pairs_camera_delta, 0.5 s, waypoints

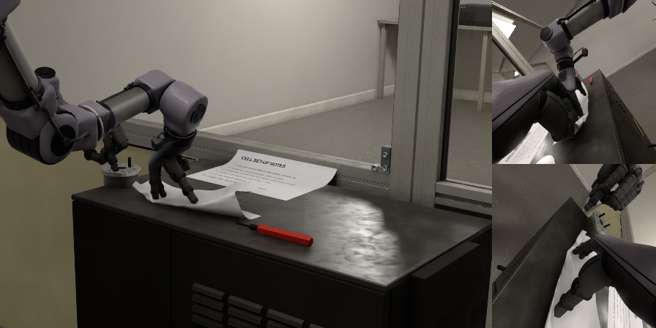R -146 66 1704, 26 92 30, -67 -5 74, 96, tips 15 -12 123, 26 106 124, 5 106 126, -11 40 66, -27 38 60. L -275 3 1732, 50 86 -4, -74 46 50, 0, tips 21 -44 80, 20 -46 124, 5 -43 74, -11 -40 66, -27 -38 60. Base. Camera 515, 1 -97 -25

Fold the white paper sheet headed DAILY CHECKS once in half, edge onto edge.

R: position x=+1 y=+3 z=+2 rotation rx=-2.3 ry=-0.9 rz=+3.4 thumb thumb_x=+0 thumb_y=+0 thumb_z=+0 index index_x=+0 index_y=-2 index_z=+0 middle middle_x=+0 middle_y=+1 middle_z=+0 ring ring_x=+0 ring_y=+0 ring_z=+0 little little_x=+0 little_y=+0 little_z=+0 | L: position x=+23 y=+1 z=+22 thumb thumb_x=+0 thumb_y=+0 thumb_z=+0 index index_x=+0 index_y=-1 index_z=+1 middle middle_x=+0 middle_y=+0 middle_z=+0 ring ring_x=+0 ring_y=+0 ring_z=+0 little little_x=+0 little_y=+0 little_z=+0 | base forward=+0 left=+0 turn_left=+0.0
